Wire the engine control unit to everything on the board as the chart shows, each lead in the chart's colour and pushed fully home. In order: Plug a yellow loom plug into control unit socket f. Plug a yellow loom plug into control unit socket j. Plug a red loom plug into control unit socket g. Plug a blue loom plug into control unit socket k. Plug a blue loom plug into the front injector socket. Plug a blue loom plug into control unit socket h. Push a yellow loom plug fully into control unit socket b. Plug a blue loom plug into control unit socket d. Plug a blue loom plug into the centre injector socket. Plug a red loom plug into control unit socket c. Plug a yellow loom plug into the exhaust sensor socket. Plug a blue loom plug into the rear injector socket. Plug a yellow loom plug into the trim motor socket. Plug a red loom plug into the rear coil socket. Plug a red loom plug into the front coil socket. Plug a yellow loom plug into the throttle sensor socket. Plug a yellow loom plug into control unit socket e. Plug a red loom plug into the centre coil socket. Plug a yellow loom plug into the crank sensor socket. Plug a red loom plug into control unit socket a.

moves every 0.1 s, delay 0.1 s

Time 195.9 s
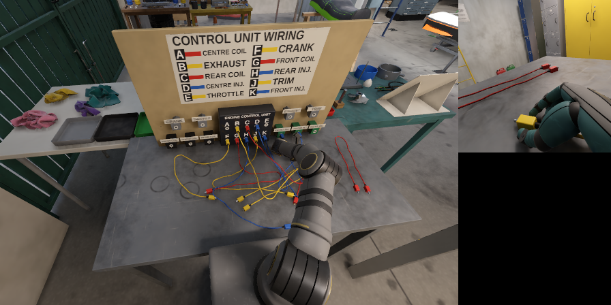C549 R603675390566557550560500420012t514522604i513557605m505536562e561605324 E492549

Rt500514496i501486496
Rt500514496i501487496m500500497
Rt500508498i501493498m500500497
Rt500509498i501492498
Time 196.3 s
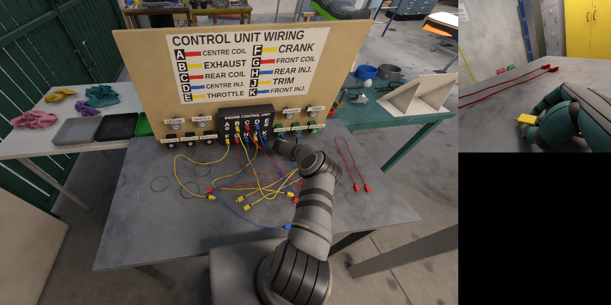C549 R603675391566557550560500420003t514528603i514551603m505537559e561606324 E492549

Rt500510497i501491497m500500497
Rt500511497i501489497
Rt500512496m500500497
hold
Rt500513496i502488496m500500498
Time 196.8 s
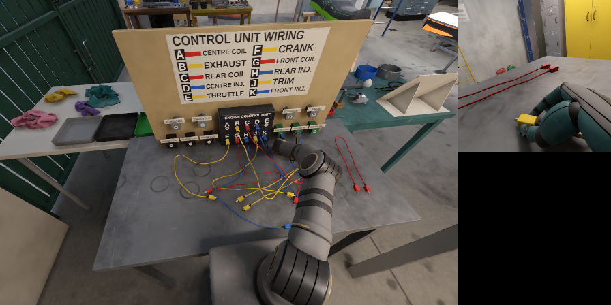C549 R603675391566557550560500420003t514528603i513551604m505537555e561605324 E492549

hold
hold
Rm500501499
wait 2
R500490501
R499478501500499500500
R495462502500493500500t501510497i502489497
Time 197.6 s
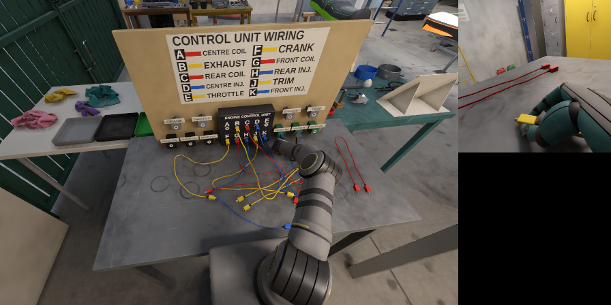C549 R603675390566557550560500420003t514529603i513551604m505538553e561605324 E492549

R488454503500486500500t501505499i501494499
R480454506500478500500t500503500i500495499e508450478
R474459508500473500500t500505499i500494498
R471464508500469500500t500504498i500495498
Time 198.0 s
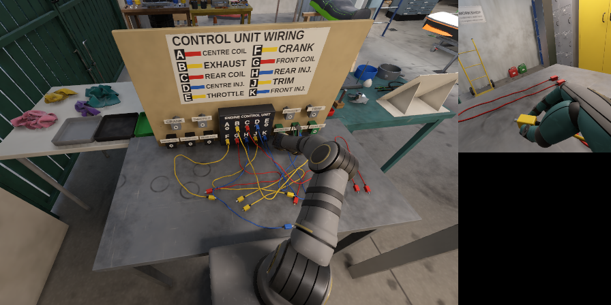C549 R598660392557557560572500431004t513528604i513551605m505538553e563590319 E492549

R470466509500468500500t501505498
R470468509500468500500t501507498i501494498
R471469510500469500500t501508498i501493498
R471470511500468500500t501510497i502491497
